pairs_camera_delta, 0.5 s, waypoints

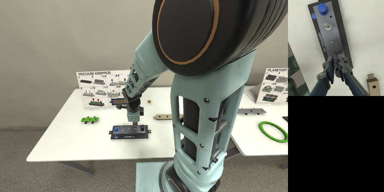R -53 185 628, 0 70 71, -3 -71 70, 10. Base. Camera 675, 0 -70 -71

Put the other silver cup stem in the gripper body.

position x=+0 y=+2 z=+2 rotation rx=+0.0 ry=+0.3 rz=-0.4 grip=-10 | base forward=+0 left=+0 turn_left=+0.0
